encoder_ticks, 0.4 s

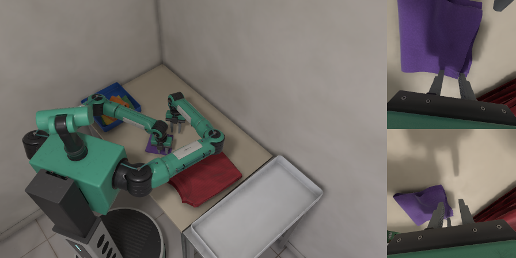R joints 79 35 -90 88 -87 96 43, 580 -191 73, -29 -6 -96, 19 -98 0, 32. L joints 74 -3 -96 90 -106 85 -75, 447 -165 27, 0 -1 -100, 18 -98 1, 33. Torso joints 642. Base. Camera -449 -680 1543, 58 21 -79, 34 -94 0
2948,2447,1026,3053,1055,3143,2538,32,2893,2009,960,3070,841,3014,1197,33,642,0,0,2048

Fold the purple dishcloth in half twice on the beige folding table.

2948,2447,1026,3054,1055,3143,2538,32,2896,2014,962,3076,844,3016,1198,33,642,0,0,2048
